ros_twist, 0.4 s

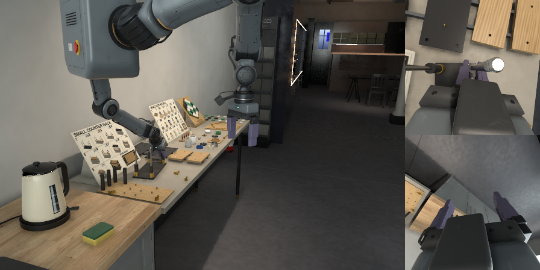R 336 -364 396, 0 0 -100, 0 -100 0, 94. L 492 506 58, 49 35 -80, 59 -81 1, 19. Base. Camera -364 -1148 690, 55 79 -26, 83 -56 2

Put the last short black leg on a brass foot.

right_twist: {linear: {x: 0.000, y: 0.000, z: 0.000}, angular: {x: 0.00, y: 0.00, z: 0.00}}
right_gripper: {position: 0.094}
left_twist: {linear: {x: 0.000, y: 0.000, z: -0.002}, angular: {x: 0.00, y: 0.00, z: 0.00}}
left_gripper: {position: 0.035}
cmd_vel: {linear: {x: 0.000, y: 0.000}, angular: {z: 0.000}}
